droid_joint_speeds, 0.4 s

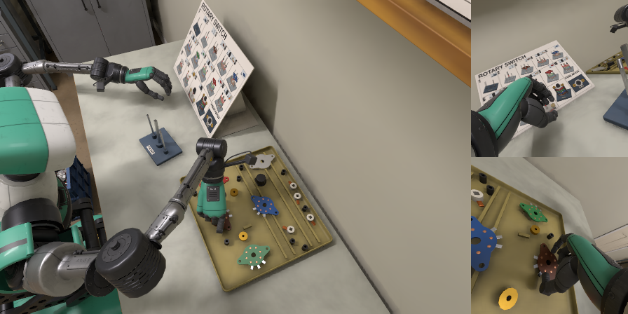R joints 152 34 -125 91 107 -114 158, 561 -256 11, -1 -1 -100, -42 -91 1, 31, tips 16 16 110, 16 78 111, 6 45 63, -10 43 56, -22 42 51. L joints 112 97 -79 134 74 -20 35, 569 224 78, 50 -43 -75, -75 22 -63, 20, tips 15 -30 124, 21 -64 125, 4 -65 125, -12 -65 122, -27 -67 109. Torso joints 52. Base. Camera 432 -577 806, 27 51 -82, 89 -45 2

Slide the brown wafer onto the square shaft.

[0.05, 0.00, 0.04, -0.03, 0.02, -0.07, -0.04, 0.84, 0.000, 0.000, 0.000, 0.000, 0.000, 0.000, 0.000, 0.000, 0.000, 0.000, 0.000, 0.000, 0.000, 0.000, 0.000, 0.00, 0.00, 0.00, 0.00, 0.00, 0.00, 0.00, 0.79, 0.000, 0.000, 0.000, 0.000, 0.000, 0.000, 0.000, 0.000, 0.000, 0.000, 0.000, 0.000, 0.000, 0.000, 0.000, 0.000, 0.000, 0.000, 0.000]
